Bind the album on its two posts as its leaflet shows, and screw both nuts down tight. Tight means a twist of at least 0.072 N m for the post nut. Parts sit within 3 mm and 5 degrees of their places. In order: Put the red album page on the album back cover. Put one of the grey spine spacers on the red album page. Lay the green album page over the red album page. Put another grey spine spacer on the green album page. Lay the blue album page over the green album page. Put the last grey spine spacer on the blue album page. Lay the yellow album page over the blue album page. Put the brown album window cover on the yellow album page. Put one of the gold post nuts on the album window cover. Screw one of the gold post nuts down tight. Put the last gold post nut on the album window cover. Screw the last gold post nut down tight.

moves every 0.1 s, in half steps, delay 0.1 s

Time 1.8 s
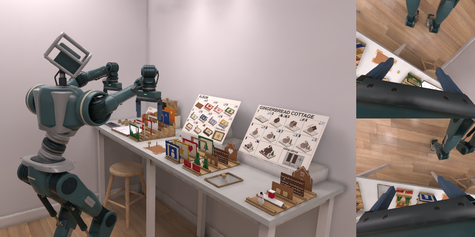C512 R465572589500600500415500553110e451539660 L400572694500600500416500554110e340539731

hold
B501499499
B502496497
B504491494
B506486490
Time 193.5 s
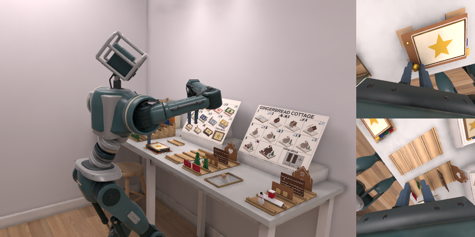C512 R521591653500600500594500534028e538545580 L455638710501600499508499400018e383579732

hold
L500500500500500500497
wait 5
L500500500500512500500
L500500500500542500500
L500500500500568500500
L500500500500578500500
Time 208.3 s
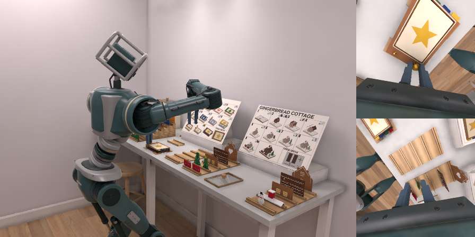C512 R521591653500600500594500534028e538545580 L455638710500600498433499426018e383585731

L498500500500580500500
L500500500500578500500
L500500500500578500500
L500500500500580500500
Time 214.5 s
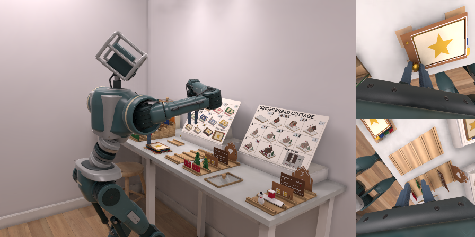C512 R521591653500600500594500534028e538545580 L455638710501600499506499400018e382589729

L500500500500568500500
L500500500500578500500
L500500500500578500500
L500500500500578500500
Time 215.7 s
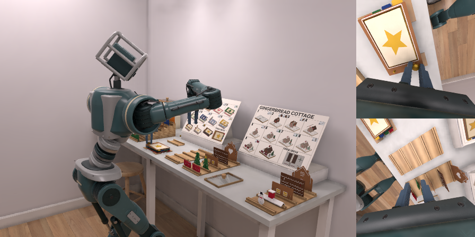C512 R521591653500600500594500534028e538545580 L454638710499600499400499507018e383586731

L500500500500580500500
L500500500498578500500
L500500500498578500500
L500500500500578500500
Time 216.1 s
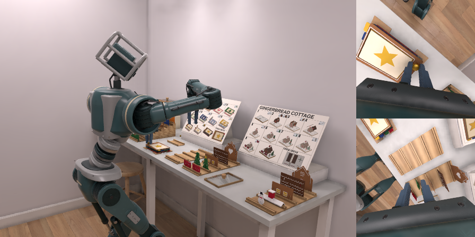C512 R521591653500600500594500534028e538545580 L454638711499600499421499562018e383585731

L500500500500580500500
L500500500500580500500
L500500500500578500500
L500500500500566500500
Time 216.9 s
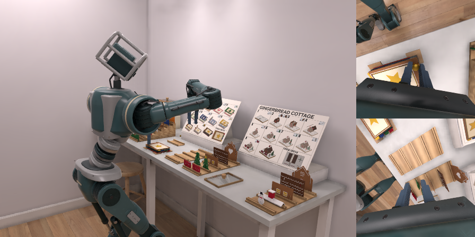C512 R521591653500600500594500534028e538545580 L455638711499600501493499600018e383583731

hold
hold
hold
hold
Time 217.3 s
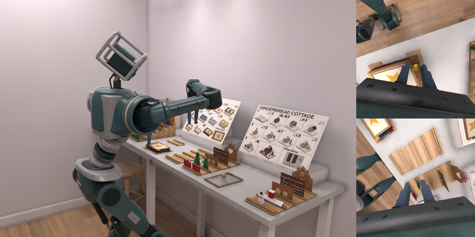C512 R521591653500600500594500534028e538545580 L455638711499600501493499600029e383583731

L500500500500482500500
L500500500500436500500
L500500500500398500500
L500500500500382500500
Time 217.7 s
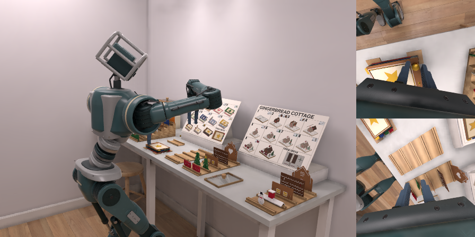C512 R521591653500600500594500534028e538545580 L454638711499600500472499596029e383584731

L500500500500380500500
L500500500500382500500
L500500500500380500500
L500500500500380500500
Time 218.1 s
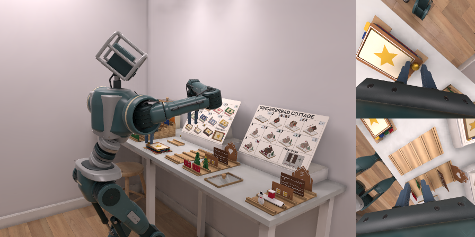C512 R521591653500600500594500534028e538545580 L454638711499600499404499528029e383586730

L500500498500382500500
L500500498500382500500
L502500500500382500500
L502500500500380502500
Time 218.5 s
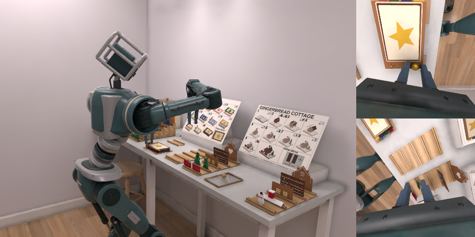C512 R521591653500600500594500534028e538545580 L455638710500600499418499443029e382589730

L500500500500382500500
L500502500500380500500
L500500500500400500500
L500500500500446500500
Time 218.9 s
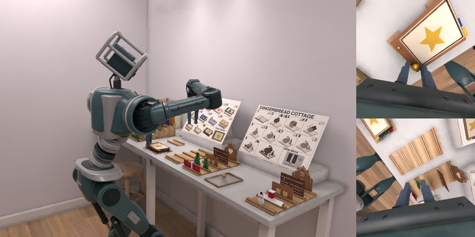C512 R521591653500600500594500534028e538545580 L455638710501600498492499400029e382591729

L500500500500484500500
hold
hold
hold
L500500500500500500497
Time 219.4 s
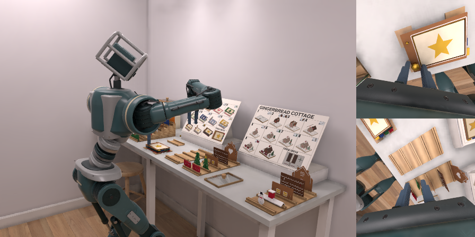C512 R521591653500600500594500534028e538545580 L455638710501600499507499400029e382591729

hold
L500500500500500500497
hold
L500500500500500500497
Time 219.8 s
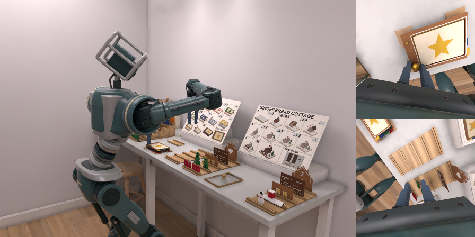C512 R521591653500600500594500534028e538545580 L455638710501600499507498400023e382591729

hold
L500500500500500500497
hold
L500500500500500500497
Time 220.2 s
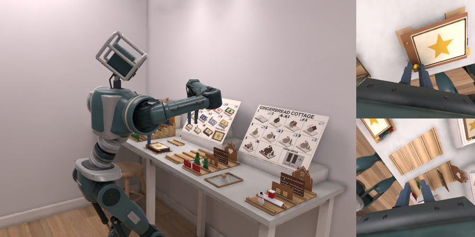C512 R521591653500600500594500534028e538545580 L455638710501600499507499400018e382591729

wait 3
L500500500500500500497
hold
hold
L500500500500514500500
L500500500500544500500
L500500500500568500500
L500500500500578500500
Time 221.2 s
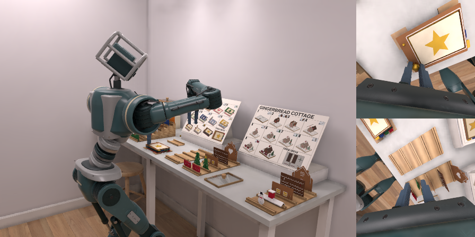C512 R521591653500600500594500534028e538545580 L455638710501600498478499402018e382590729

L500500500500578500500
L500500500500580500500
L500500500500580500500
L500500500500578500500
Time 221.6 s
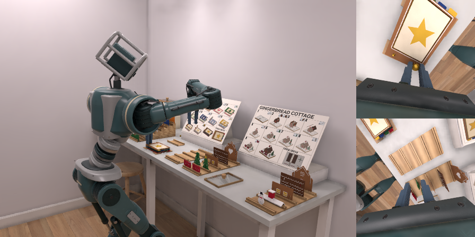C512 R521591653500600500594500534028e538545580 L455638710500600498427499432018e383589730

L500500500500578500500
L500500500500578500500
L500500500500580500500
L500500500500580500500
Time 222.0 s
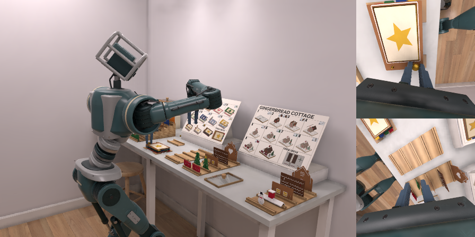C512 R521591653500600500594500534028e538545580 L454638710499600499401499485018e383588730

L500500500500572500500
L500500500500552500500
L500500500500478500500
hold
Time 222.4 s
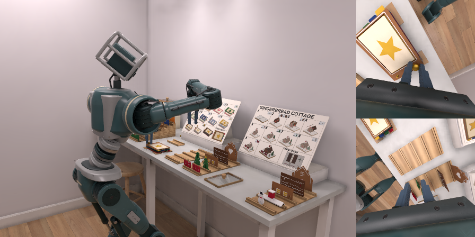C512 R521591653500600500594500534028e538545580 L454638710499600499400499509018e383587730

hold
hold
hold
L500500500500500500511
hold
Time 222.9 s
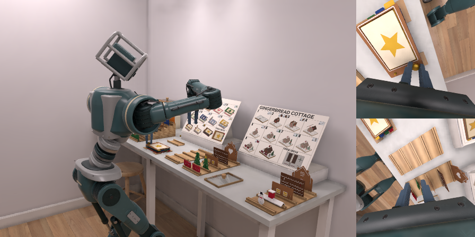C512 R521591653500600500594500534028e538545580 L454638710499600499400499503021e383588730

hold
hold
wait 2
L500500500500480500500
L500500500500436500500
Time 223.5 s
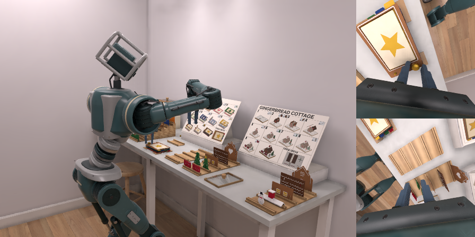C512 R521591653500600500594500534028e538545580 L454638710499600499400499501029e383588730

L500500500500402500500
L500500498500390500500
L500500498500388500500
L500500500500410500500
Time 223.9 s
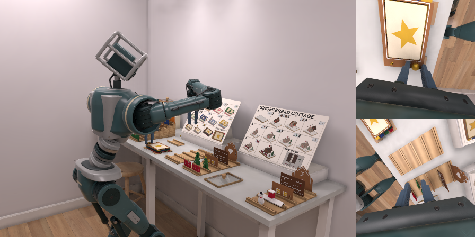C512 R521591653500600500594500534028e538545580 L455638710500600499424499435029e382590729

L500500500500454500500
hold
hold
L500500500500500500500
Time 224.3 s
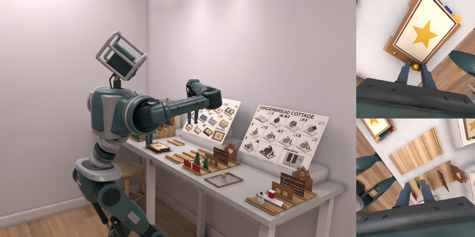C512 R521591653500600500594500534028e538545580 L455638710500600498448499415029e382590729

hold
hold
L500500500500500500497
hold
L500500500500500500497
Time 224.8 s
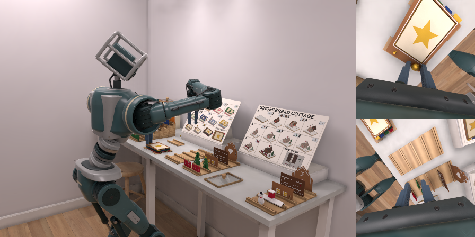C512 R521591653500600500594500534028e538545580 L455638710500600498448499415026e382590729

hold
L500500500500500500497
hold
L500500500500500500497
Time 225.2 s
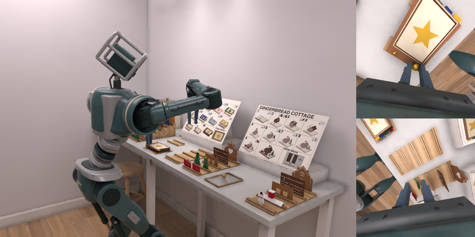C512 R521591653500600500594500534028e538545580 L455638710500600499448499415019e382590729

hold
L500500500500500500497
hold
L500500500500500500497
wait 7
L500500500500504500500
L500500500500514500500
L500500500500520500500
L500500500500522500500
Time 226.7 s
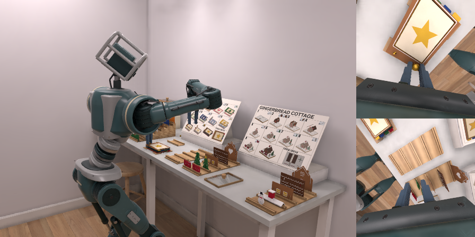C512 R521591653500600500594500534028e538545580 L455638710500600499442499418019e382590729

L500500500500522500500
L500500500500522500497
L500500500500520500500
L500500500500520500497
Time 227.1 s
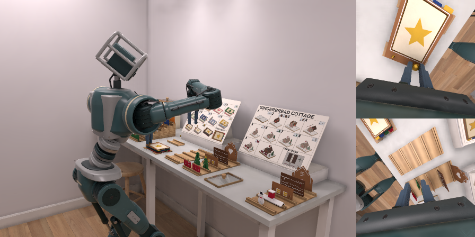C512 R521591653500600500594500534028e538545580 L455638710500600499430499429018e383590729

L500500500500522500497
L500500500500522500500
L500500500500496500500
hold
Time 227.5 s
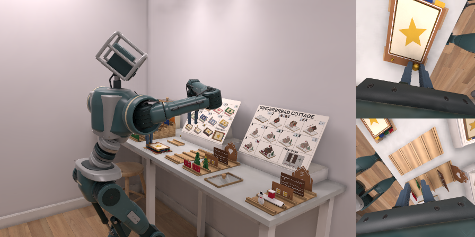C512 R521591653500600500594500534028e538545580 L455638710500600499421499439018e383589729

hold
hold
hold
L500500500500500500511
hold
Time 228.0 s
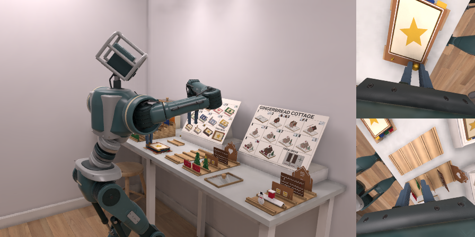C512 R521591653500600500594500534028e538545580 L455638710500600499424499435019e383589729

hold
hold
hold
L500494500
L500488498500500500503
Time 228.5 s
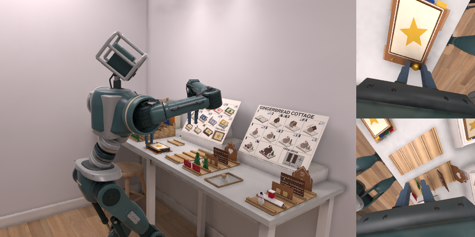C512 R521591653500600500594500534028e538545580 L455638710500600499424499435029e383589729

L502482498
L502478498500500500504
L498470500
L494464499
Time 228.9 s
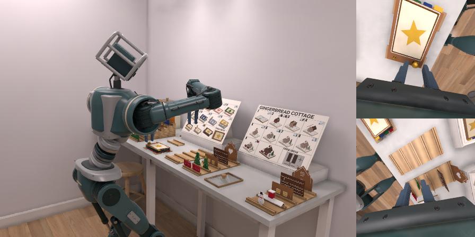C512 R521591653500600500594500534028e538545580 L455633710500600499424499435036e383588730

L485462495
L478460487
L471456484
L465454480
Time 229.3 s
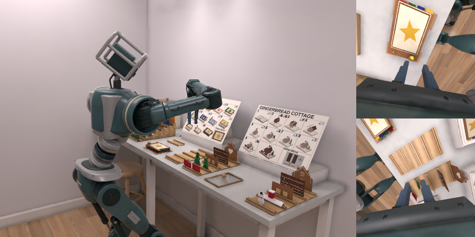C512 R521591653500600500594500534028e538545580 L450624707500600499424499435036e381584731

L461454479
L463458482
L469464483
L474470486
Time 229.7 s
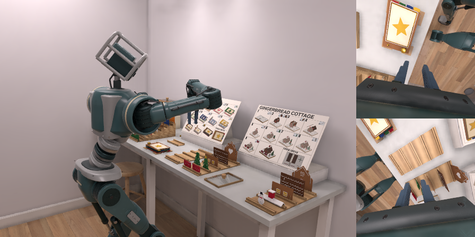C512 R521591653500600500594500534028e538545580 L442614703500600499424500435036e375579731

L482478490
L488484491
L493492494
hold
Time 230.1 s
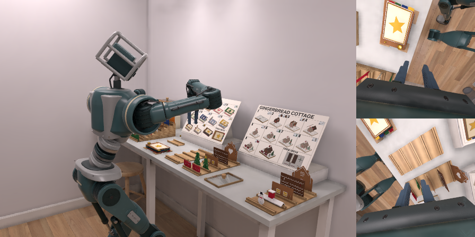C512 R521591653500600500594500534028e538545580 L440611701500600499424499435036e374577731

hold
hold
B501501504
B504503515
L500500502 B507507531
